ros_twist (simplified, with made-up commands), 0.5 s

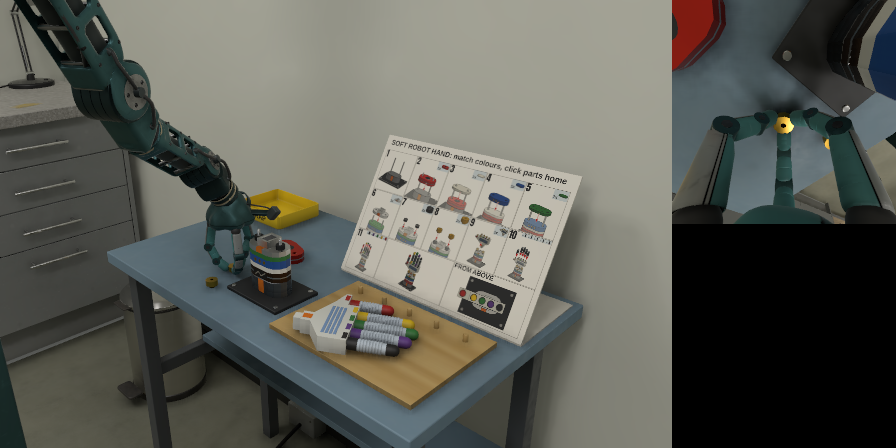R 507 58 18, 0 0 -100, -100 7 0, 17, tips 0 -17 152, 14 8 151, -15 8 152. Base. Camera -374 -760 590, 78 50 -38, 54 -84 -1

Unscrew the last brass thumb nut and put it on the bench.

twist: {linear: {x: 0.000, y: 0.000, z: 0.000}, angular: {x: 0.00, y: 0.00, z: 0.00}}
gripper: {position: 0.026}
thumb: {thumb_x: 0.000, thumb_y: -0.053, thumb_z: 0.025}
index: {index_x: 0.045, index_y: 0.038, index_z: 0.027}
middle: {middle_x: -0.052, middle_y: 0.040, middle_z: 0.033}
cmd_vel: {linear: {x: 0.000, y: 0.000}, angular: {z: 0.000}}
